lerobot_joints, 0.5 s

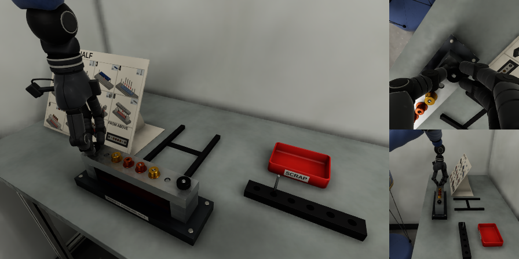R joints 119 21 -108 124 -69 19 155, 579 6 125, 0 0 -100, 80 60 0, 20, tips 0 -23 177, 15 18 177, -15 19 178. Torso joints 605. Base. Camera 319 -420 435, 74 40 -54, 47 -88 -1
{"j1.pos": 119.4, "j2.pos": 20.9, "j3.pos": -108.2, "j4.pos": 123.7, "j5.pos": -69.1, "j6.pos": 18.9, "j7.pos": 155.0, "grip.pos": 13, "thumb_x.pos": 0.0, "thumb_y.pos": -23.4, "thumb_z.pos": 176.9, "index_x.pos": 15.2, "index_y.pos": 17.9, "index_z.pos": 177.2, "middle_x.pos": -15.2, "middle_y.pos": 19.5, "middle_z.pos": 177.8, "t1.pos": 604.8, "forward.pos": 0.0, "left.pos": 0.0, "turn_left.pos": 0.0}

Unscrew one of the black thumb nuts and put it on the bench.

{"j1.pos": 120.7, "j2.pos": 20.5, "j3.pos": -110.0, "j4.pos": 123.8, "j5.pos": -67.2, "j6.pos": 18.8, "j7.pos": 122.3, "grip.pos": 1, "thumb_x.pos": 0.0, "thumb_y.pos": -7.7, "thumb_z.pos": 171.2, "index_x.pos": 15.2, "index_y.pos": 10.5, "index_z.pos": 174.9, "middle_x.pos": -15.2, "middle_y.pos": 10.8, "middle_z.pos": 175.0, "t1.pos": 605.5, "forward.pos": -0.1, "left.pos": -0.1, "turn_left.pos": 0.0}
